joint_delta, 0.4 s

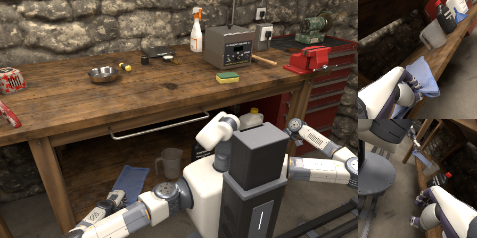R joints 81 137 -71 136 135 -76 -63, 198 -394 620, 0 -2 -100, 50 87 -1, 30, tips 15 24 125, 21 70 126, 4 69 125, -13 70 121, -28 72 109. L joints 87 103 -122 125 142 -6 -76, 401 339 444, 33 -22 -92, -76 51 -40, 3, tips 15 -36 125, 21 -53 126, 4 -54 126, -13 -47 122, -28 -49 110. Torso joints 244. Base. Camera -574 456 1477, 79 -35 -50, -41 -91 -2

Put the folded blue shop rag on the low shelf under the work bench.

R500500500500500500500499t500500500i500501500m500500500r500500500l500500500 L348498660513447501587497t502475490i499514494m500507497r500500500l500500500 B500500500
